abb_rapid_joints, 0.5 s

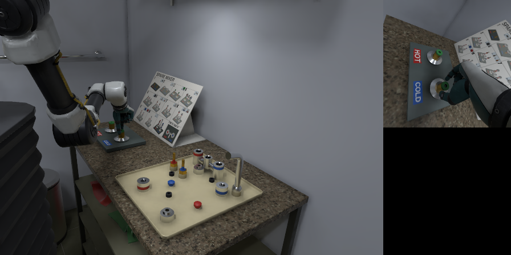R joints 20 8 81 4 -64 6, 556 -300 70, 0 0 -100, 99 -12 0, 20, tips 16 23 124, 16 70 125, 7 45 64, -10 42 57, -22 41 52. Torso joints 460. Base. Camera -567 -432 512, 92 -15 -36, -14 -99 5
MoveAbsJ [19.7,8.0,81.1,3.6,-64.0,6.3], vmax, fine, tool0;
g_MoveTo 19.6;
Set_thumb [15.8,22.9,124.1];
Set_index [15.7,70.4,125.4];
Set_middle [6.8,44.6,64.1];
Set_ring [-10.4,42.4,56.9];
Set_little [-22.1,40.8,52.3];
Set_torso [460.2];
Set_base [0.0,0.0,0.0];

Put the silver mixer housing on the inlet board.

MoveAbsJ [19.8,8.1,81.9,3.7,-64.8,6.4], vmax, fine, tool0;
g_MoveTo 20.9;
Set_thumb [14.9,21.9,124.1];
Set_index [14.7,72.1,125.4];
Set_middle [5.8,43.8,73.9];
Set_ring [-9.9,41.5,64.1];
Set_little [-21.3,39.2,59.3];
